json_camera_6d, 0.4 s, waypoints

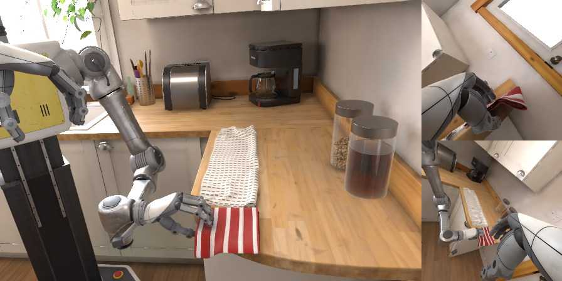R -270 -28 497, 12 90 41, 78 -34 53, 71, tips 12 7 134, 25 95 135, 7 95 135, -12 95 131. L -22 218 755, 85 51 11, -51 76 39, 39, tips 14 -25 134, 25 -80 135, 6 -79 135, -11 -76 131. Camera 492, -7 -92 -38
{"right": {"position": [-0.270, -0.028, 0.497], "rotation": [-0.619, -0.258, 0.742, 0.777, -0.342, 0.529], "gripper": 0.071, "thumb": [0.012, 0.007, 0.134], "index": [0.025, 0.095, 0.135], "middle": [0.007, 0.095, 0.135], "ring": [-0.012, 0.095, 0.131]}, "left": {"position": [-0.022, 0.218, 0.755], "rotation": [-0.114, 0.393, -0.912, -0.512, 0.763, 0.393], "gripper": 0.039, "thumb": [0.014, -0.025, 0.134], "index": [0.025, -0.080, 0.135], "middle": [0.006, -0.079, 0.135], "ring": [-0.011, -0.076, 0.131]}}

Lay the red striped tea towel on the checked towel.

{"right": {"position": [-0.270, -0.028, 0.497], "rotation": [-0.618, -0.258, 0.742, 0.777, -0.341, 0.529], "gripper": 0.071, "thumb": [0.012, 0.008, 0.134], "index": [0.025, 0.095, 0.135], "middle": [0.007, 0.094, 0.135], "ring": [-0.012, 0.095, 0.131]}, "left": {"position": [-0.022, 0.218, 0.756], "rotation": [-0.115, 0.394, -0.912, -0.513, 0.763, 0.394], "gripper": 0.032, "thumb": [0.015, -0.033, 0.134], "index": [0.025, -0.081, 0.135], "middle": [0.006, -0.080, 0.135], "ring": [-0.011, -0.077, 0.131]}}
